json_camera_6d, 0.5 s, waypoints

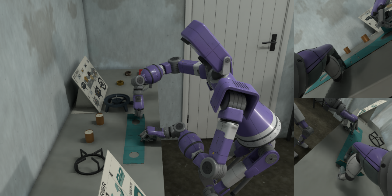R -38 115 1829, 3 84 54, 0 54 -84, 16, tips 17 25 106, 17 69 108, 6 44 74, -10 40 66. L -24 237 1620, -63 68 37, 77 58 26, 0, tips 21 -44 81, 17 -49 125, 6 -44 74, -10 -40 66. Base. Camera 946, -3 -89 -45
{"right": {"position": [-0.038, 0.115, 1.829], "rotation": [1.000, -0.022, -0.012, 0.002, 0.544, -0.839], "gripper": 0.016, "thumb": [0.017, 0.025, 0.106], "index": [0.017, 0.069, 0.108], "middle": [0.006, 0.044, 0.074], "ring": [-0.010, 0.040, 0.066]}, "left": {"position": [-0.024, 0.237, 1.620], "rotation": [0.045, -0.451, 0.891, 0.772, 0.582, 0.256], "gripper": 0.000, "thumb": [0.021, -0.044, 0.081], "index": [0.017, -0.049, 0.125], "middle": [0.006, -0.044, 0.074], "ring": [-0.010, -0.040, 0.066]}, "base": [0.000, 0.000, 0.000]}

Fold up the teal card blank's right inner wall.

{"right": {"position": [-0.038, 0.116, 1.829], "rotation": [1.000, -0.023, -0.013, 0.002, 0.544, -0.839], "gripper": 0.006, "thumb": [0.018, 0.030, 0.106], "index": [0.018, 0.059, 0.108], "middle": [0.006, 0.044, 0.074], "ring": [-0.010, 0.040, 0.066]}, "left": {"position": [-0.024, 0.247, 1.625], "rotation": [0.044, -0.446, 0.894, 0.784, 0.570, 0.246], "gripper": 0.000, "thumb": [0.021, -0.044, 0.081], "index": [0.020, -0.035, 0.119], "middle": [0.006, -0.043, 0.074], "ring": [-0.010, -0.040, 0.066]}, "base": [0.000, 0.000, 0.000]}
